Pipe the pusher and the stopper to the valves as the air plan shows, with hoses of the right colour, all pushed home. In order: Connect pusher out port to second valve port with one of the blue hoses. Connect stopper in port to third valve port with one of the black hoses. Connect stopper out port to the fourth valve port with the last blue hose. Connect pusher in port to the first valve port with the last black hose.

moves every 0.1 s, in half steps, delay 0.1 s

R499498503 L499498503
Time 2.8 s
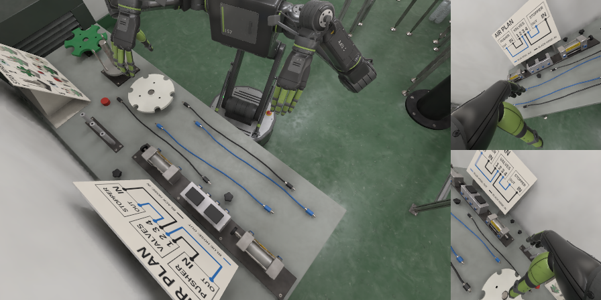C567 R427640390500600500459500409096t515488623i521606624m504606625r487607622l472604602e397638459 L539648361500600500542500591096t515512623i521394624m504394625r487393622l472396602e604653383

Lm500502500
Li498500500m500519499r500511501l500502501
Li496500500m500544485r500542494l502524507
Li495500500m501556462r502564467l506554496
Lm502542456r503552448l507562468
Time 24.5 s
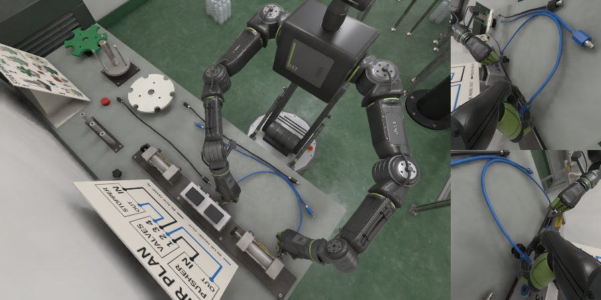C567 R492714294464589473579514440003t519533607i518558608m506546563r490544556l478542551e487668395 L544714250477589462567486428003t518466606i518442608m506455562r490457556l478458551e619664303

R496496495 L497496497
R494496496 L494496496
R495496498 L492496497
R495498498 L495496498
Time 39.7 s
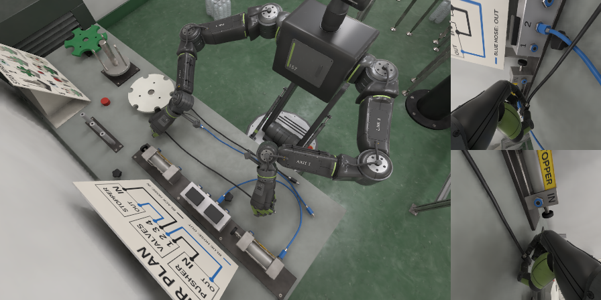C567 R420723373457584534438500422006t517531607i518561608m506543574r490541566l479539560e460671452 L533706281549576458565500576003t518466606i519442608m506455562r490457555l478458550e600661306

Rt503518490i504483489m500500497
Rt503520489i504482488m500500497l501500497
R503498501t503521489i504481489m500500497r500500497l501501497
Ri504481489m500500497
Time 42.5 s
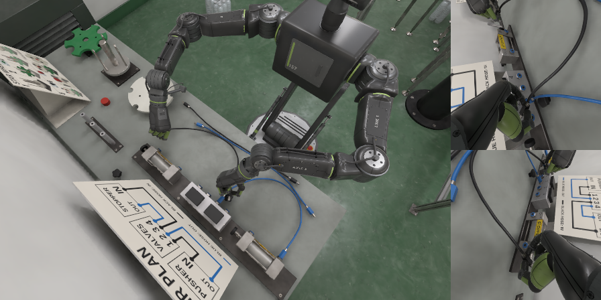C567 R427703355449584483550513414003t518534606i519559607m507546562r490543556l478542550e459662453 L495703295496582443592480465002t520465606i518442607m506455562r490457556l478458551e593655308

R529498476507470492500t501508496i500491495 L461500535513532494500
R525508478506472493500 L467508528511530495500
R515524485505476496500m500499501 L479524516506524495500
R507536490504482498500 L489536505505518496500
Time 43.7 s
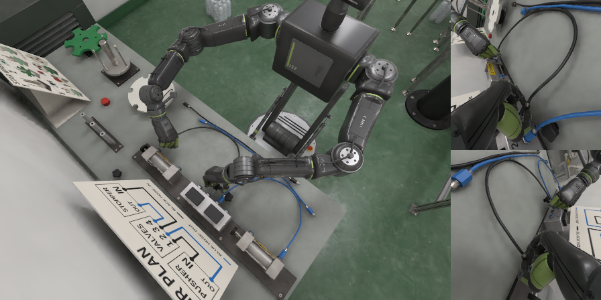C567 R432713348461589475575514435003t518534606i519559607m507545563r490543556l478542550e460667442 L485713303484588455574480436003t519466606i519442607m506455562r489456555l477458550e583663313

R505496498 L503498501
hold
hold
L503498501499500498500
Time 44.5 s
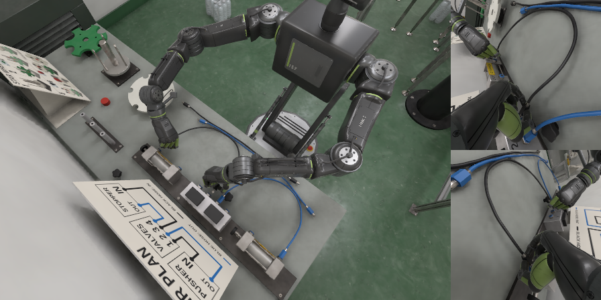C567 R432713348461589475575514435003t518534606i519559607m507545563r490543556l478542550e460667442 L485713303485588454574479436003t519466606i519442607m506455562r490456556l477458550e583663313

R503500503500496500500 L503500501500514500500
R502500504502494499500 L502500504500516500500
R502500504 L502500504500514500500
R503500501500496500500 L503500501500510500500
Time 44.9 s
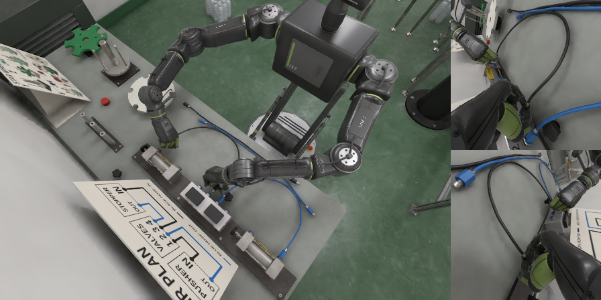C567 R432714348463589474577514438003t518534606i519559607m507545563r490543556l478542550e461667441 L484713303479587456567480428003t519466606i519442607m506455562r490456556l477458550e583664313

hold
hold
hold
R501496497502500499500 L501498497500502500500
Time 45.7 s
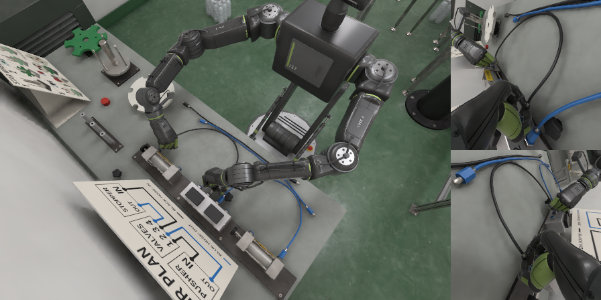C567 R431714347464590475578514439003t518534606i519559607m507545563r490543556l478542550e461667439 L483714302478587457564479426003t519466606i519442607m506455562r490456556l477458550e581665314

R498496495 L498496495
R497498493 L498498495
R499498494 L498498496
R498496496
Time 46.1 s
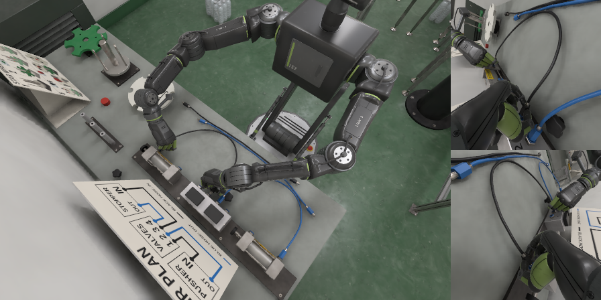C567 R430714346464590475578514439003t519534606i519559607m507545563r490543556l478542550e462667436 L482714301478587457564479426003t519466606i519442607m506455562r490456556l477458550e580665315

Rt500511494i502489494 Lt501488494i502511494m500500501r500501500l501500501
Rt500513493i502487492 Lt501485493i502513492
Rt500515492i502485491 Lt501483491i502515490
R502498499t500517490i501484489 Lt501481490i501517489
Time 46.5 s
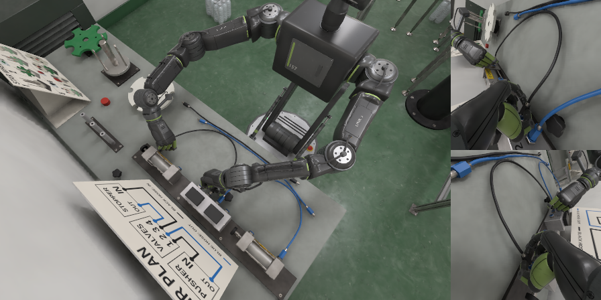C567 R430714346464590475578514439002t519534606i522558607m507545563r490543556l478542550e462667435 L482714300478587457564479426003t520466606i521442607m506455562r490457556l478458551e579665315

Rt501520488i499483488 Lt501479488i502519488
Ri501482488 Lt502479487i503520487
Lt502479487
Ri503481487
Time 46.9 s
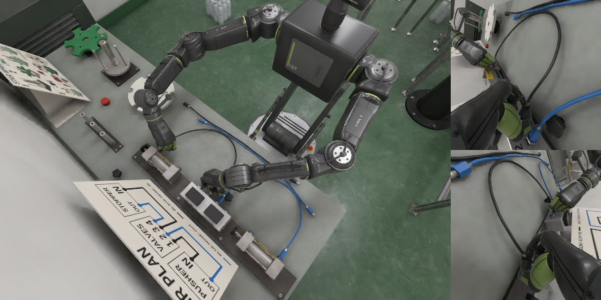C567 R430714346464590475578514439002t519534606i519558607m507545563r490543556l478542550e462667435 L482714301478587457563479426002t520465606i519442607m506455562r490457556l478458551e579665315

hold
hold
hold
R498494495495494504500 L499496494497506503500
R494494492489488509500e499500498 L495496489494512505500
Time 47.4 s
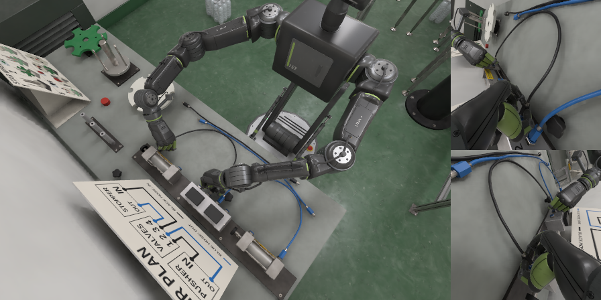C567 R430714345464589473579515441002t519534605i519558607m507545563r490543556l478542550e462667435 L482714300476587457562479424002t520465606i519442607m506455562r490457556l478458551e579665315

R491494489487486510500 L493496485493514508500
R490492487487486510500 L493494485493514508500
R489492485488488512500 L492494482493512508500
R486492484487488510500 L489496481493512508500
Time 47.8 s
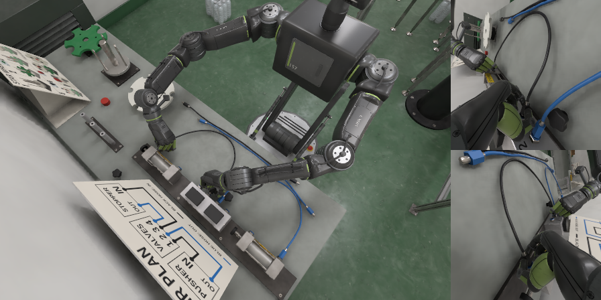C567 R429714344460584462584516448002t522535605i519558607m507545563r490543556l478542550e462668436 L480713299468583455555478419001t523465605i519442607m506455562r490457556l478458551e579666316

R483492481490492507500 L488496477
R485494481 L488496477t496481489
L490496483
L493496484t497481488
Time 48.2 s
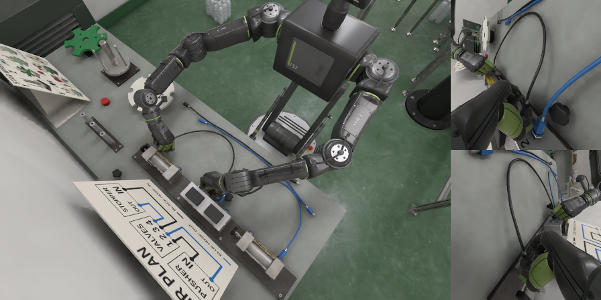C567 R428713343460581457586516451001t523535604i519558607m507545563r490543556l478542550e462669435 L479713298465582455552477418001t524464605i519442607m506455562r490457556l478458551e577667317

R494494492 L498496490
R499496498 L503498497e509494491
R504498505 L508500503e515492489
R508498507 L511500506
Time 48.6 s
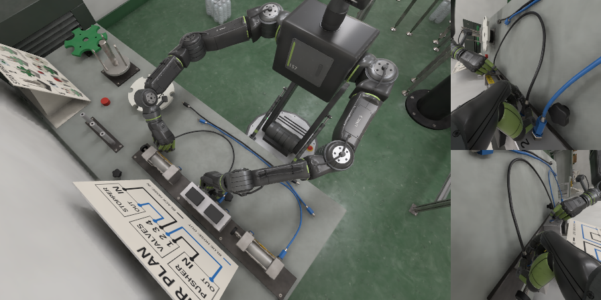C567 R428713343460581457585516451001t523535605i519558607m507545563r490543556l478542550e462669437 L480713298464582454553477418001t523464605i518441607m506455562r490457556l478458551e580666315

R510498507 L511500506500500500500
Rt498518490i503482489
Rt499514492i503485491
Rt499516490i503484489
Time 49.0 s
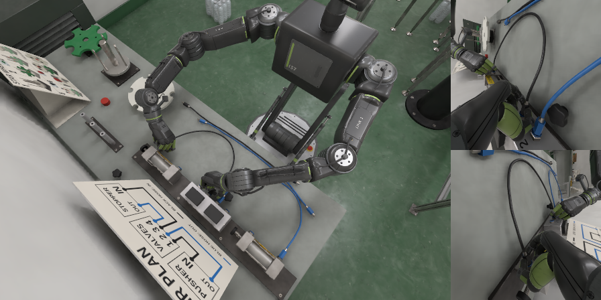C567 R428714343459581457585516450001t521535605i519558608m507545563r490543556l478542550e461669439 L480714298464582454553477418001t522464605i518441608m506455562r490457556l478458551e581666314

Rt500519488i504482487 L505496502 B500500500
hold
hold
hold
hold
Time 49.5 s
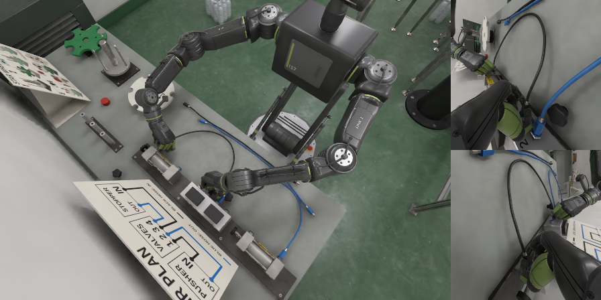C567 R428714343459581457585516450001t521535605i518558608m507545563r490543556l478542550e461669439 L480714298465582455553477418001t522464606i518441608m506455562r490457556l478458551e581666314

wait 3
Rt500518490i504482488 Lt500481489i505520487
Rt500509495i502491495 L505498502t499490495i502510495
Rt500499500i500499500 L506500504t500501500i500501500
Rt500497500i500502500 L506500504t500503500i500498500
Rt500496501i499504499 Lt501504501i500496499
Rt499492500i499509499m500499503r500498502l500499502 Lt499507500i499492499m500501503r500501502l500501502
R503498501t497492500m500499507r500499504l500499503 Lt497509500i499492499m500502507r500503504l500501503
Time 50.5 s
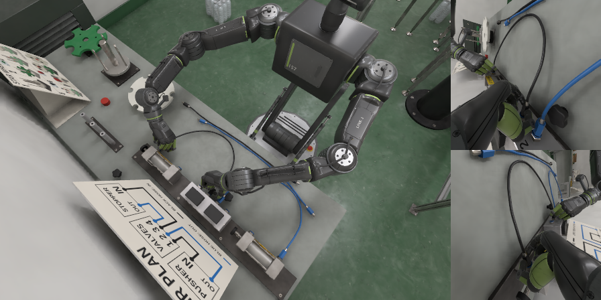C567 R428713344460581457585516450006t521532606i518561608m507545563r490543556l478542550e461669439 L480713299464582454553477418005t521467606i518439608m506455562r490457556l478458551e581666314

Rt496496500i499505500m500499509r500498507l501498506 Lt496509501i499495500m500502508r500502506l501502506
Rt497500500i500501500l501499504 Lt496508500i500499500m500501507r500501503l501501503
Rm500500505r500500504 Lt497505500m500500505r500500502l501502504
Rr500500502l500500502 Lt498503500r500500502l501501503
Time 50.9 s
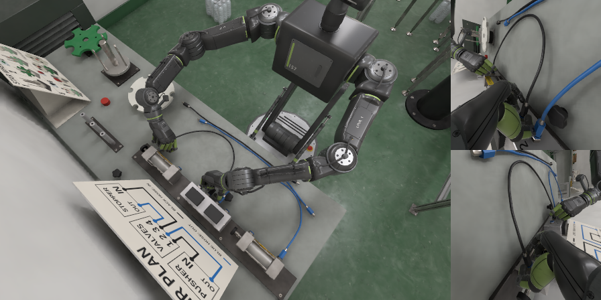C567 R429714344460581457585516450015t518525606i517568607m507543571r490541562l478540556e461669439 L481714299465582454553477418016t517476606i517432608m506457571r490460561l478460556e581666314

R504486505r500500502 L505490502t499501499m500499502
R512468512r500500502l500500502 L510474508t500499499r500500502l500500502
R523454522500508500500r500500502 L524456515501496502500t501497500r500500502
R533446534498518501500r500499501l501500501 L544448520499486503500t502496500r500500502
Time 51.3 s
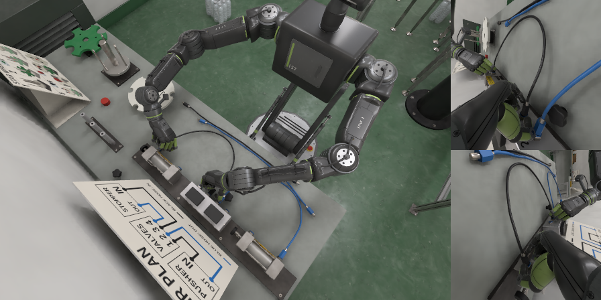C567 R429711345460581457585516450014t517526606i517568607m507543574r490541565l478540558e461668441 L481712299465582454553477418019t515478605i517432608m506456574r490460564l479461559e582665313

R540450539497526499500r500499501 L560450517500476504500r500500502
R542458540497532497500l501500501 L568454511502470505500t501498501
R538470531497536497500l500499501 L569468502502468505500
R531482521497536497500 L562482492502466505500e561482484
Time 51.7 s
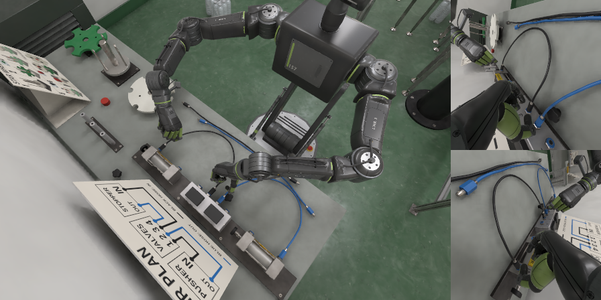C567 R438700354451580465572514432014t517526606i517568607m507543574r490540566l479540559e459663458 L495700302471580448568479430015t517474606i517432608m506456574r490460566l478461559e600658305

R525490517497536497500 L556492488502466505500e548484489
R524492515497536497500 L555494486502466504500
R524492515497536497500 L557494485502466504500
R523492518495536498500 L555492486502466505500
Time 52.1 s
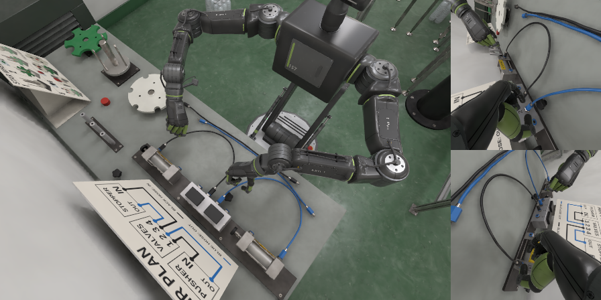C567 R443698358445580477551511415014t517526606i517568607m507543574r490540566l478539560e459662463 L508698299482580443585483450015t517474607i517432608m506456574r490460566l478461559e612656303

R523494518495536498500e501492506 L555492486502466505500
R525494517497538497500 L555492486500466504500
R525490517497538497500 L554494484500466504500
R523492518497536497500 L554494484502466504500
